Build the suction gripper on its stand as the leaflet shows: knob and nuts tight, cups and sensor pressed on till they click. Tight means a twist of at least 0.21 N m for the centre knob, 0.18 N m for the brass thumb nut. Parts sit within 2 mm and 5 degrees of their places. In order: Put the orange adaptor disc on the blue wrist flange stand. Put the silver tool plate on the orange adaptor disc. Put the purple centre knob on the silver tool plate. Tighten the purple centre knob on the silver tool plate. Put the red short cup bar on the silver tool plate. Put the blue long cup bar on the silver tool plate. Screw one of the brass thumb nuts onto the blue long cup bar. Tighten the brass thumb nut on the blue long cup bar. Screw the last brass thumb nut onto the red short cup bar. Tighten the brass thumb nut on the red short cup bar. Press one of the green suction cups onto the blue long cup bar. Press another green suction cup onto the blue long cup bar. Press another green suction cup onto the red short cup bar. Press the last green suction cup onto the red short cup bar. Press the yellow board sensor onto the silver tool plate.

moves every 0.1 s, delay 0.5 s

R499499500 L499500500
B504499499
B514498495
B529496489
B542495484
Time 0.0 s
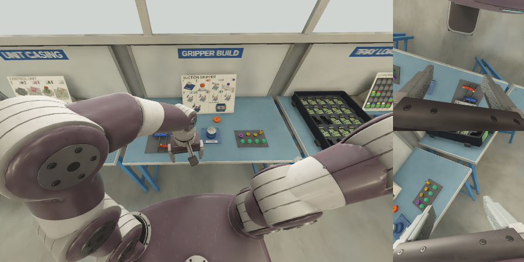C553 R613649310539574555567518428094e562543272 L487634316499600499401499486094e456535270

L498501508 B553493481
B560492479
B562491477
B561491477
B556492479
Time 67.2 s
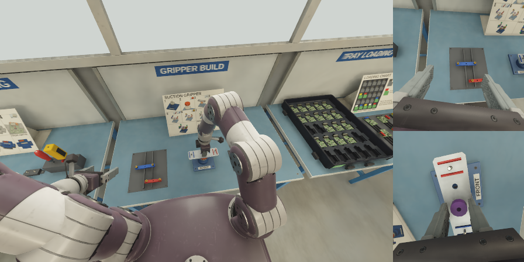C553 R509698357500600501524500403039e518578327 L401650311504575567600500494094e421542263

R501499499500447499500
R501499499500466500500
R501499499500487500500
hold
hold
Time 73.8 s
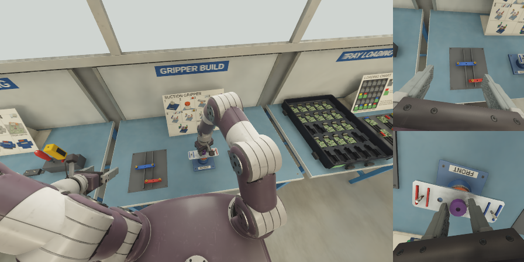C553 R508699357501600501422501437039e518578327 L401650311504575567600500494094e421542263

R501499499500443499500
R501499499500443499500
R501499499500444499500
R501500499500444500500
R500499499500444500500
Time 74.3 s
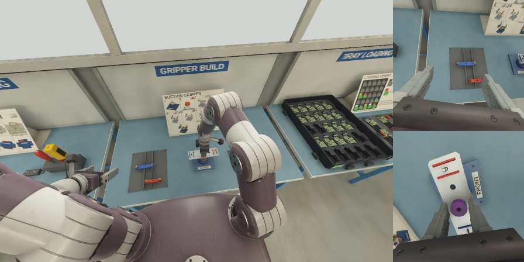C553 R508699357501600501513501401039e518578327 L401650311504575567600500494094e421542263

R501499499501447499500
R501499499501466499500
R501499499500487500500
hold
hold
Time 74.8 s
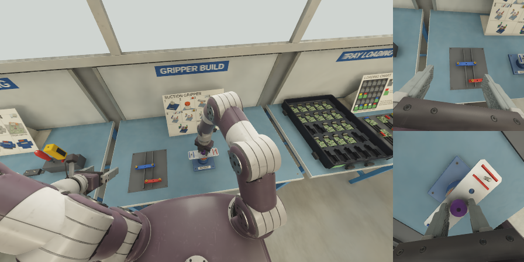C553 R509699357501600501592499460039e518578328 L401650311504575567600500494094e421542263

hold
hold
R500499499500501500461
R500499499500502500500
R501500499500503500500
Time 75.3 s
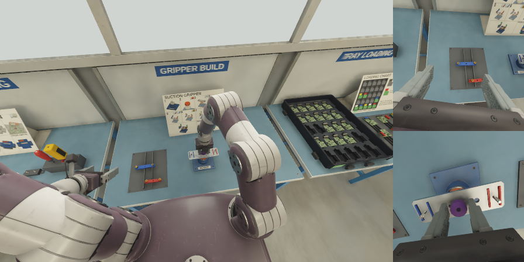C553 R509699357501600501600499509039e518578328 L401650311504575567600500494094e421542263

R501500499500506500500
R500500499500524501500
R500500499500544501500
R500500499500555501500
R500500499501556502500
R500500499501557502500
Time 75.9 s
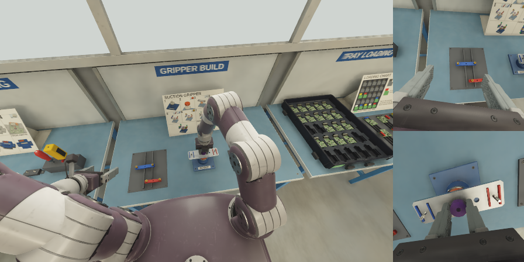C553 R508699357501600501600499506031e517578328 L401650311504575567600500494094e421542263

R500500499500557502500
R500499499500557501500
R500499499501556501500
R500500499501556501500
R500500499501556502500
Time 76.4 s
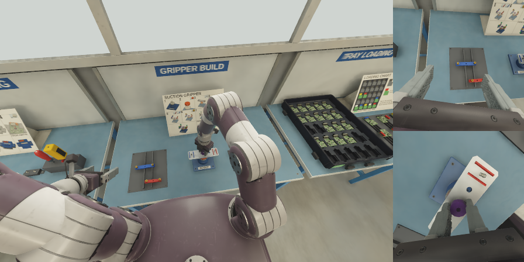C553 R508699357501600501572500431031e517578328 L401650311504575567600500494094e421542263

R500500500501557502500
R500500500501557501500
R500500500500556501500
R500500500501556501500
R500500500501557501500
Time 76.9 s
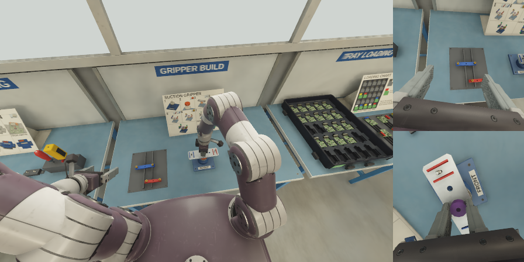C553 R509699357502600500478501402030e517578327 L401650311504575567600500494094e421542263

R500500500501557502500
R500500500501556502500
R500500500500556502500
R500500500500556502500
R500500500501557502500
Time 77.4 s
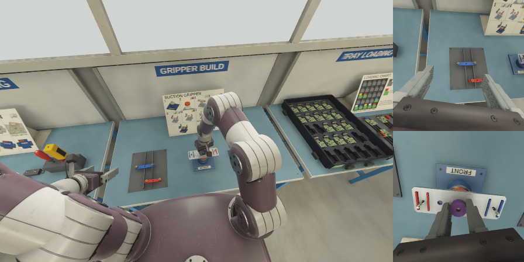C553 R509699357501600501405502467030e517578327 L401650311504575567600500494094e421542263

R500500500501557502500
R500500500501557502500
R500500500501557502500
R500500500501557501500
R501500500501556501500
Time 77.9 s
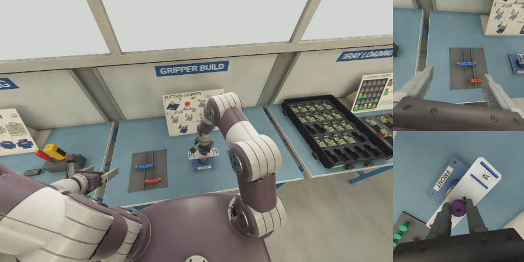C553 R509699357501600500423501563030e517578327 L401650311504575567600500494094e421542263

R501500500501556501500
R501500500501556501500
R501500499501553501500
R500500499501534501500
R500499499501513500500
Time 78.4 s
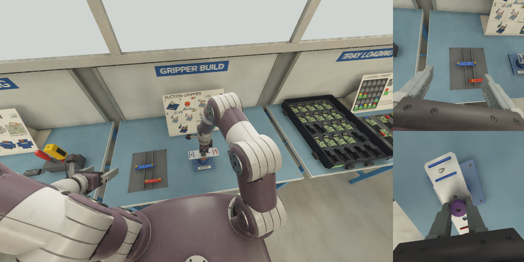C553 R508699357501600500515500599030e517579327 L401650311504575567600500494094e421542263

hold
hold
R501499499500499500510
R501499499500494500509
R500500499501475499500
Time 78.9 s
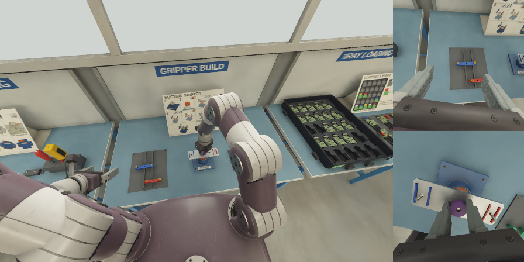C553 R508699357500600501582499558030e518578327 L401650311504575567600500494094e421542263

R500500499501456499500
R501499499500446499500
R502499500500444499500
R501499499500444499500
R501499499500444499500
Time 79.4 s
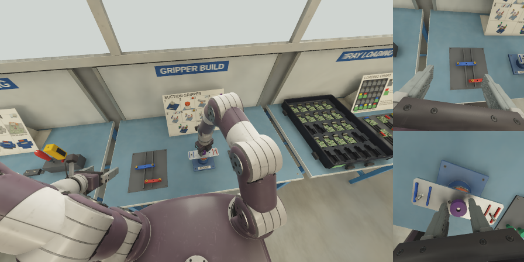C553 R509699357500600501577499563039e518578327 L401650311504575567600500494094e421542263

R501499499500444499500
R501500499500443499500
R501500499499443499500
R501499499499444499500
R501499499500444499500
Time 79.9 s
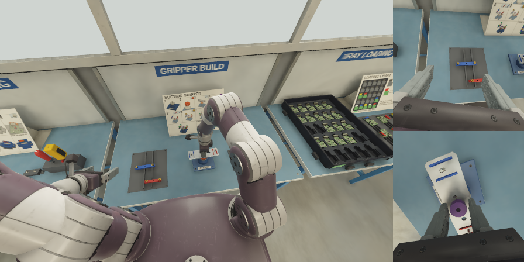C553 R508699357501600501491499600039e518578327 L401650311504575567600500494094e421542263

R501499499500443500500
R501499499500444499500
R501499499500444499500
R500499499500444499500
R501499499500444499500
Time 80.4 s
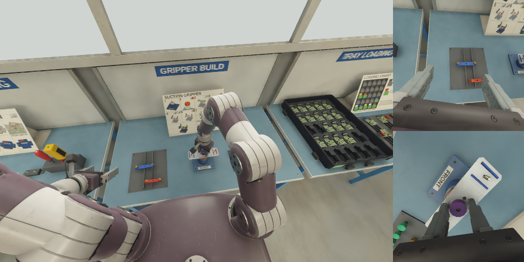C553 R509699357501600501411501545039e518578327 L401650311504575567600500494094e421542263

R501500499500443499500
R501500499500443499500
R501499499500444499500
R501499499500444499500
R501499499500443499500
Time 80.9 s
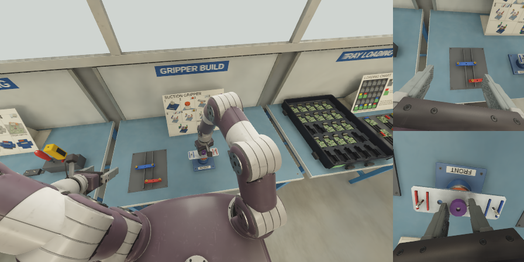C553 R508699357501600501415501447039e518578327 L401650311504575567600500494094e421542263

R501499499500447499500
R501499499500467500500
R501499499500487500500
hold
R500499499
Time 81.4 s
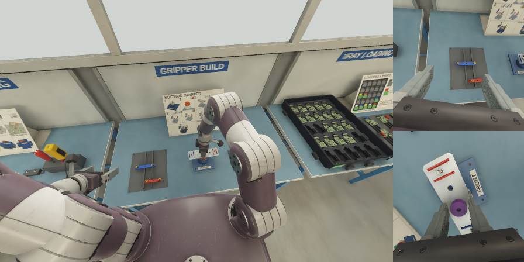C553 R509699357501600501501501400039e518578328 L401650311504575567600500494094e421542263

R500499499501501500492
hold
R501499499500502500500
R501500499500503500492
R501500499500507500500
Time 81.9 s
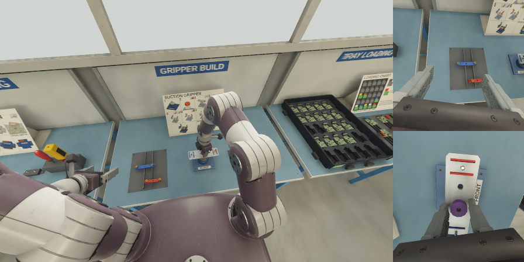C553 R509699357501600500540500408039e518578328 L401650311504575567600500494094e421542263

R501500500500525501500
R501500500500544501500
R501500500501555501492
R501500500501557501500
R501500499501557501500
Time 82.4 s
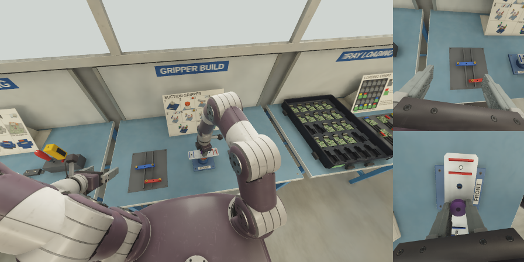C553 R508699357501600501537500407029e517578328 L401650311504575567600500494094e421542263

R501500499501557502500
R501500499501557502500
R501500499500556501500
R501500499500557501500
R501500499500557502500
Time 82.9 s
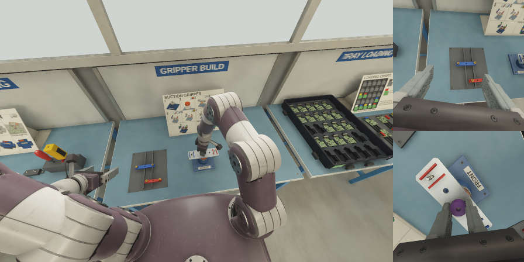C553 R509699357501600500456501410029e518578328 L401650311504575567600500494094e421542263

R500500499500557502500
R500500499501557502500
R500500499501557502500
R500500499501555502500
R500500499500547502500
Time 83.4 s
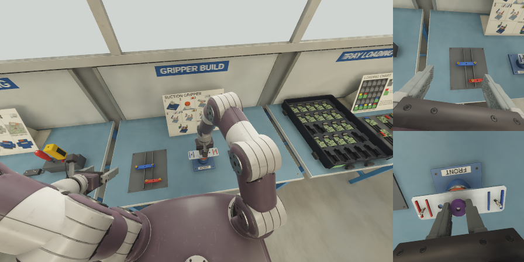C553 R509699357501600501400502491029e518578327 L401650311504575567600500494094e421542263

R500500499501536502500
R500500499501525501500
R501499499500498500500
hold
hold
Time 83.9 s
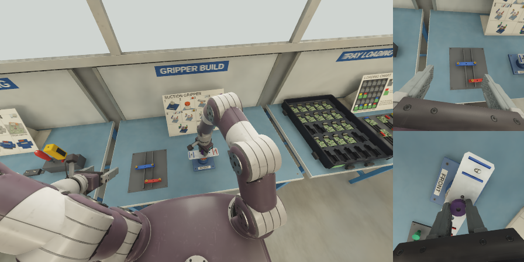C553 R509699357502600501439500579029e517578327 L401650311504575567600500494094e421542263

hold
hold
R501499499500514500500
R501499499500526500500
R500499499500522500500
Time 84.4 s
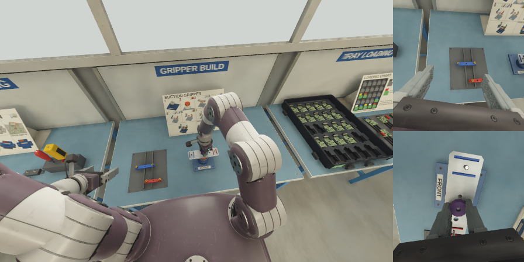C553 R509699357501600501454500589029e518578327 L401650311504575567600500494094e421542263

hold
hold
R501499499500502501500
hold
hold
hold
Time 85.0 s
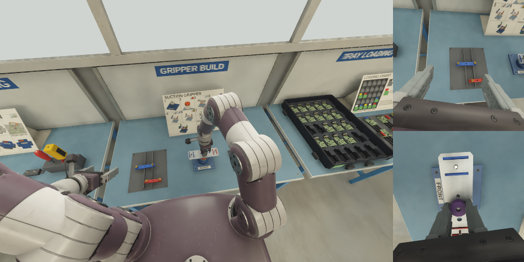C553 R509699357502600500475500597029e517579327 L401650311504575567600500494094e421542263

hold
hold
hold
R502499499
hold
hold
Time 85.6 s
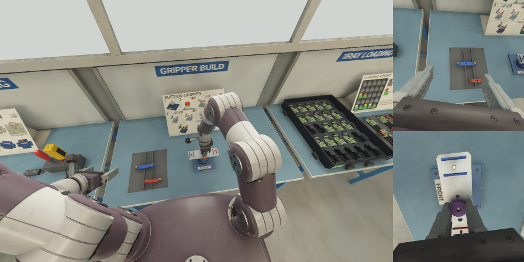C553 R509699357501600500477500597029e518579327 L401650311504575567600500494094e421542263

R502499499501505500500
R502499499501509500500
R501499499500508500500
hold
hold
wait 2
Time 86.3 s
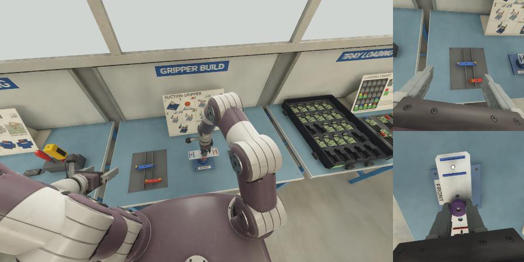C553 R509699357501600501480500598030e518578327 L401650311504575567600500494094e421542263

R501499499500501500510
R501499499500501500509
hold
hold
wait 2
R501500499500478500500
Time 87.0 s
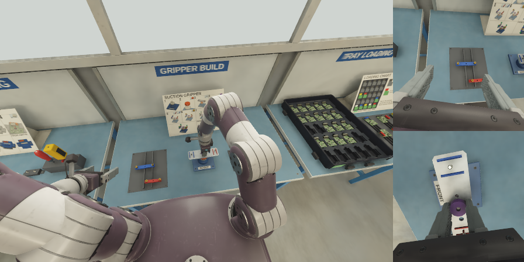C553 R509699357501600500484500599031e518578327 L401650311504575567600500494094e421542263

R501500499500455500500
R501499499500444499500
R501499499500444499500
R500499499500443499500
R501499499500444500500
R501499499499444500500
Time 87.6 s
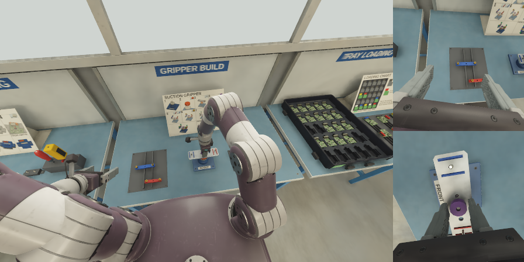C553 R509699357501600500475500597039e518579327 L401650311504575567600500494094e421542263

R501499499499444499500
R501499499500443499500
R501499499500443499500
R501499499500444499500
R501500499500444499500
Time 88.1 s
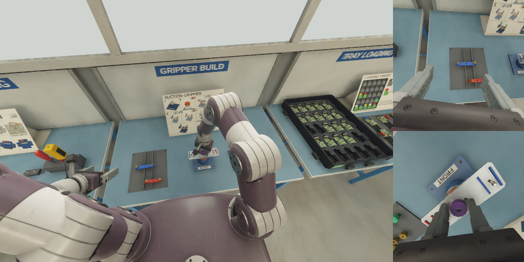C553 R509699357501600501404501529039e518578327 L401650311504575567600500494094e421542263

R501499499500443500500
R501499499500443500500
R501499499500444499500
R501499499500444499500
R500499499500443499500
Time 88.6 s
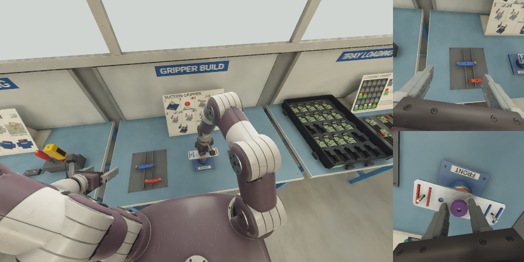C553 R509699357501600501425501434039e518578328 L401650311504575567600500494094e421542263

R500499499500447499500
R501499499500466500500
hold
hold
hold
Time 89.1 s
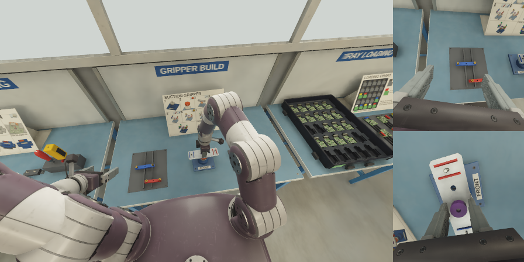C553 R509699357501600501517500401039e518578328 L401650311504575567600500494094e421542263

R501490499 L504504500500503500460
R502481498500500499500 L507510501500507500460
R512475492501502498500 L510516503500511500460
R525476485501505496500 L511519504500514501473
R538482477502507493500 L513523504499516501500
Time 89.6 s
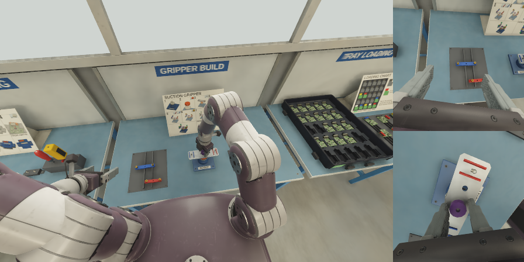C553 R509699357501600500563500422039e518578328 L401650311504575567600500494094e421542263

R547489473502509491500 L515525504499518501500
R551494470502509491500 L516526504499518500500
R552495470502509491500 L515526505500518501500
R553495469502510490500 L515526505500518501500
R553495469503510490500 L516526504499518501500
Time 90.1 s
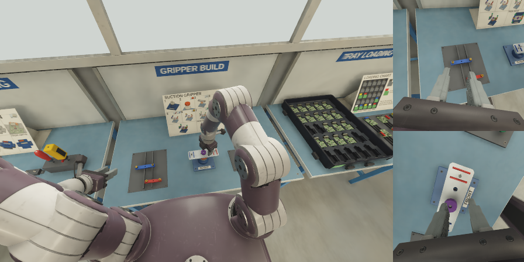C553 R516689353505600502560499420039e521570323 L405657313515575565597501477034e415546266

R552495469503510490500 L515526503499518501500
R552495469503510490500 L514526504500518501500
R553494469502510490500e519500476 L514526504500518500500
R552494469502509490500e518497483 L515527504499518500500
R552494469502509489500 L514526504499518501500
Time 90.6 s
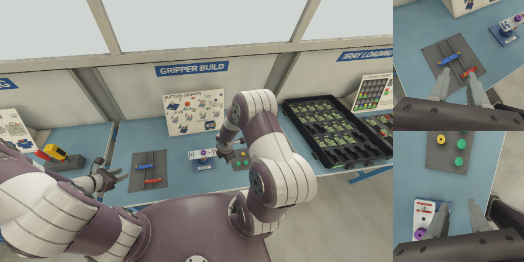C553 R541686338521598504545494411039e531564313 L412672316535576555584501446034e403558276

R552495469502510489500e518501484 L513526504499518501500
R552494468503510490500e520500488 L512524503500517501500
R552494468503510490500e522500491 L511522503500515501500
R552494469502510489500e523502491 L510520503500514501500
R552494469502510489500e524503492 L510518502500513501500
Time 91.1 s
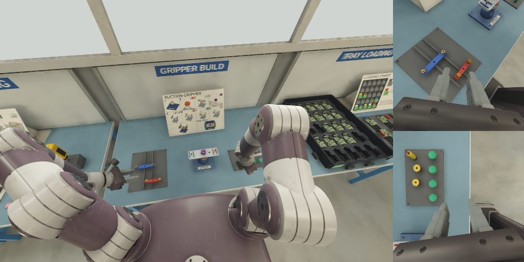C553 R567683323536593505529493405039e542563299 L420686319551576540562500421034e397571288

R551493468502510490500e527503493 L508515502500511501500
R550493469503510490500e529503493 L507513502499509501500
R547494470502509490500e530504494 L506512501499508500500
R543495473502508491500e527505493 L505510501500507500500
R534495478502507493500e520505492 L504508501500506500500
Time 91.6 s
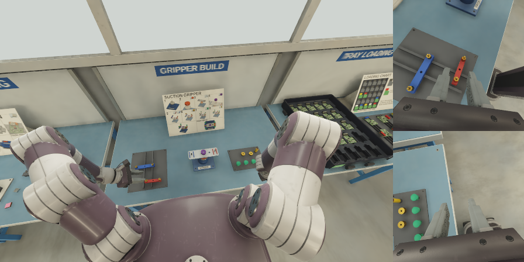C553 R594680307552585502512495401039e553563292 L426698320559577523536500407034e397583299

R526496483501505494500 L503506500500505501500
R515497490500503496500 L502504499
hold
hold
hold
